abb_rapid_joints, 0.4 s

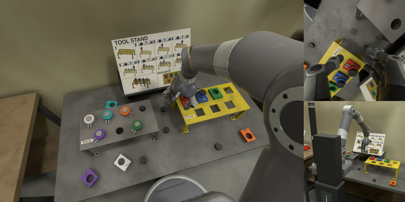R joints 9 20 -1 110 -13 58 -64, 554 -81 237, 2 3 -100, 81 58 3, 64, tips 0 -44 176, 30 43 178, 0 43 178, -30 42 178. Torso joints 756. Base. Camera 222 151 839, 52 -14 -84, -27 -96 0
MoveAbsJ [9.2,19.7,-1.2,109.6,-12.8,58.5,-63.6], vmax, fine, tool0;
g_MoveTo 64.2;
Set_thumb [0.0,-44.5,175.9];
Set_index [30.3,42.8,178.2];
Set_middle [0.0,43.0,178.0];
Set_ring [-30.3,42.4,178.0];
Set_torso [756.2];
Set_base [0.0,0.0,0.0];

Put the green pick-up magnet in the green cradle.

MoveAbsJ [0.1,17.4,-1.9,113.2,-13.1,57.3,-40.5], vmax, fine, tool0;
g_MoveTo 64.7;
Set_thumb [0.0,-44.8,175.9];
Set_index [30.3,42.5,178.2];
Set_middle [0.0,42.7,178.0];
Set_ring [-30.3,41.9,178.0];
